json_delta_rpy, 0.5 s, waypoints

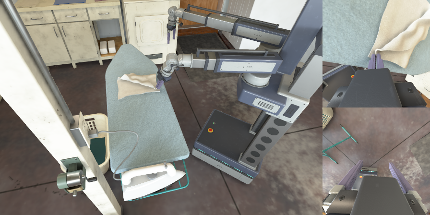R 793 -169 893, 0 0 -100, 0 -100 0, 80. L 549 419 909, 36 1 -93, 89 -31 33, 3. Camera 66 1171 1691, 35 -58 -74, -85 -53 1

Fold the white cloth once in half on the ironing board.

{"right": {"position": {"x": 0.3, "y": -0.3, "z": -0.4}}, "left": {"position": {"x": -2.6, "y": 3.0, "z": -3.6}, "rotation": {"roll": -0.3, "pitch": 2.7, "yaw": 0.5}, "grip": 0.25}}
